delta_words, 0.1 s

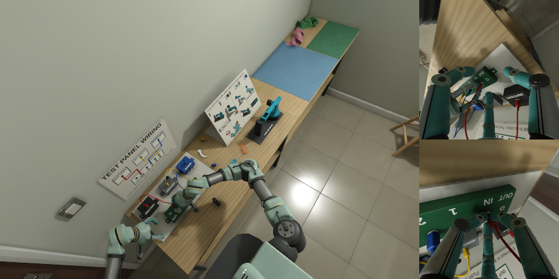R -304 1192 321, -56 82 -15, -76 -58 -31, 8, tips 0 -11 149, 11 5 147, -13 5 148. L -376 1116 180, 30 93 22, -76 37 -53, 60, tips 0 38 147, 33 -19 147, -33 -19 147. Base. Camera 2069, -9 85 52, 99 10 0

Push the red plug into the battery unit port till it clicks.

R left 1 down 4 tipaway 0 close 8t500502498i489498495m512498495 L right 0 open 1t500500500i500500500m500500500 B500500500
